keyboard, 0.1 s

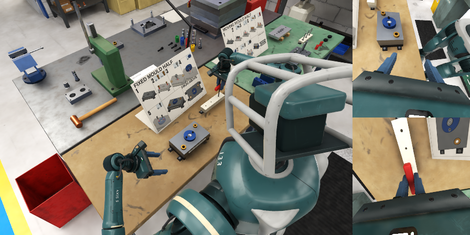R 224 843 907, -1 100 1, -67 -1 74, 15. L -89 808 417, 71 64 31, 40 0 -92, 73. Base. Camera 948, -2 77 63, 100 3 0

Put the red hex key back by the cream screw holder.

R> z23
